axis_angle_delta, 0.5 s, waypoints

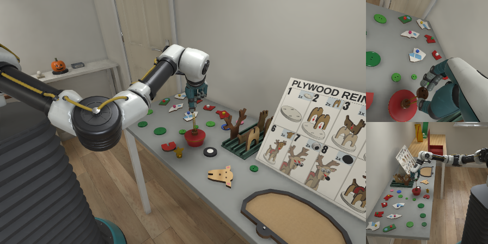R 485 -477 942, 0 5 -100, 89 46 2, 21, tips 15 29 124, 24 65 126, 6 65 125, -10 40 63, -21 39 57. Base. Camera -139 -858 1297, 72 49 -50, 53 -85 -8

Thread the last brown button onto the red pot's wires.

position: -0.1 -0.6 -0.8; rotation: -0.38 -0.52 -0.76 1.1; gripper: 1.8; thumb: 0.0 0.3 -0.1; index: 0.0 -0.1 0.0; middle: 0.0 -0.1 0.0; ring: 0.0 0.0 0.0; little: 0.0 0.0 0.0
base: 0.0 0.0 0.0
